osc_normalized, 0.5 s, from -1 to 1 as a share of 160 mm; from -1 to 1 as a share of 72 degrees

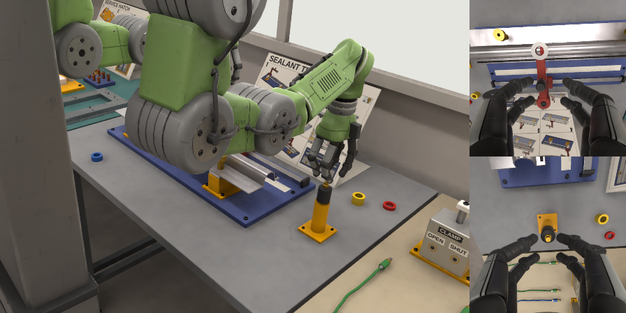R 504 -119 175, -1 0 -100, 100 1 -1, 28, tips 18 -22 147, 18 22 147, -18 22 147, -18 -22 147. L 511 291 271, 0 0 -100, 1 100 0, 45, tips 19 30 147, 18 -31 147, -18 -30 147, -18 30 146. Base. Camera -244 -629 693, 58 65 -49, 76 -65 5

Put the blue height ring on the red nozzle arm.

[0.000, 0.005, 0.000, 0.000, 0.000, 0.000, 0.55, 0.000, 0.000, 0.000, 0.000, 0.000, 0.000, 0.000, 0.000, 0.000, 0.000, 0.000, 0.000, -0.410, 0.508, -0.233, 0.000, 0.000, 0.000, 0.26, 0.000, 0.000, 0.000, 0.000, 0.000, 0.000, 0.000, 0.000, 0.000, 0.000, 0.000, 0.000, 0.000, 0.000, 0.000]
